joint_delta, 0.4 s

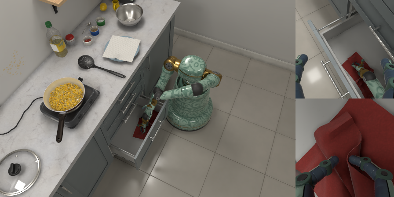R joints 43 11 -5 26 34 -17 99, 494 -253 209, 53 0 -85, -49 -82 -31, 11, tips 0 -12 95, 0 10 95. L joints 144 -9 -122 78 -79 39 -36, 534 -170 686, 49 -34 -80, -57 -82 0, 83, tips 0 48 97, 0 -48 97. Torso joints 20. Camera 1258 266 2193, -47 -27 -84, -45 89 -3

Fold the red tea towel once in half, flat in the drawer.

R497502501505500497500489t500507501i500495502 Lt500499500i500500500
